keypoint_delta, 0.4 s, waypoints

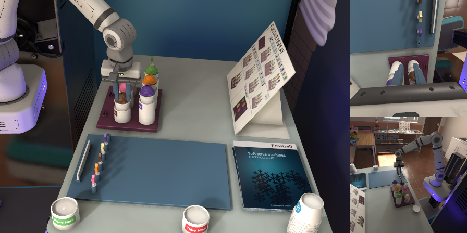R -122 675 1059, 0 98 18, -100 0 3, 24. Camera 853, 3 57 82, 100 -6 0

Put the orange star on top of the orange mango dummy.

R460545358500501500500501501
